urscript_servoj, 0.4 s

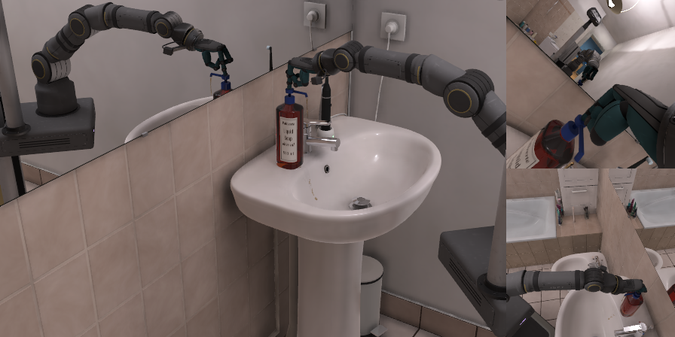R joints -47 42 -11 50 0 23 9, 582 456 234, 39 28 -88, 72 51 47, 0, tips 18 37 68, 15 39 104, 5 37 62. Torso joints 486. Camera -1160 847 878, 88 -14 -45, -17 -98 -2
servoj([-0.8197, 0.7327, -0.1886, 0.8732, -0.0063, 0.4094, 0.1493])
rq_move(255)
set_thumb([0.018, 0.037, 0.068])
set_index([0.015, 0.039, 0.104])
set_middle([0.005, 0.037, 0.062])
set_torso([0.486])

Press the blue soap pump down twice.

servoj([-0.8286, 0.7339, -0.1960, 0.9267, -0.0109, 0.3580, 0.1593])
set_thumb([0.018, 0.037, 0.067])
set_index([0.015, 0.041, 0.105])
